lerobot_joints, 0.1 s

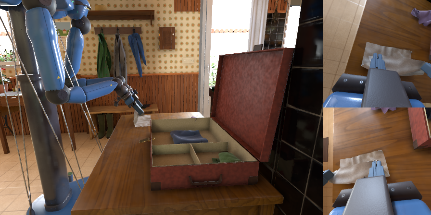R joints -48 -4 102 -21 -67 49, 431 65 92, 58 15 -80, 8 -99 -12, 2. L joints 11 -24 118 11 -59 -7, 417 244 91, 60 -5 -80, 8 -99 12, 2. Torso joints 705. Base. Camera 505 -1019 388, 5 97 -24, 100 -6 -2
{"right_j1.pos": -48.3, "right_j2.pos": -3.9, "right_j3.pos": 101.6, "right_j4.pos": -21.3, "right_j5.pos": -67.3, "right_j6.pos": 48.8, "right_grip.pos": 2, "left_j1.pos": 10.9, "left_j2.pos": -23.8, "left_j3.pos": 118.1, "left_j4.pos": 11.0, "left_j5.pos": -58.7, "left_j6.pos": -6.8, "left_grip.pos": 2, "t1.pos": 704.7, "forward.pos": 0.0, "left.pos": 0.0, "turn_left.pos": 0.0}

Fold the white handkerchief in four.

{"right_j1.pos": -45.2, "right_j2.pos": -0.8, "right_j3.pos": 96.6, "right_j4.pos": -19.0, "right_j5.pos": -65.2, "right_j6.pos": 45.6, "right_grip.pos": 6, "left_j1.pos": 10.2, "left_j2.pos": -19.8, "left_j3.pos": 113.6, "left_j4.pos": 10.2, "left_j5.pos": -59.1, "left_j6.pos": -5.3, "left_grip.pos": 0, "t1.pos": 704.7, "forward.pos": -0.1, "left.pos": -0.1, "turn_left.pos": 0.0}
